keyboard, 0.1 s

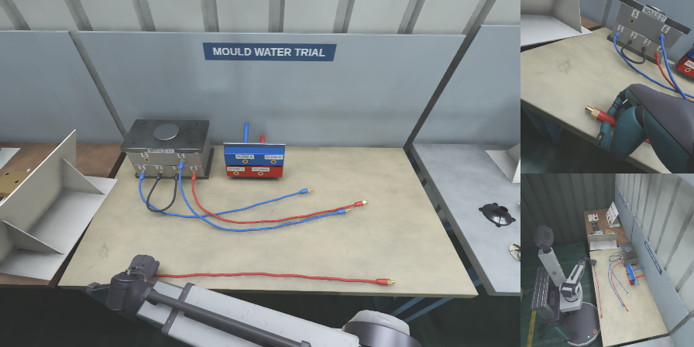R -384 824 292, -28 96 -5, 2 6 100, 0, tips 18 34 105, 19 59 101, 7 32 75, -8 29 68, -16 31 58. Base. Camera 822, 0 75 67, 100 0 0

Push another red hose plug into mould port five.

> r3 little 0 0 -1
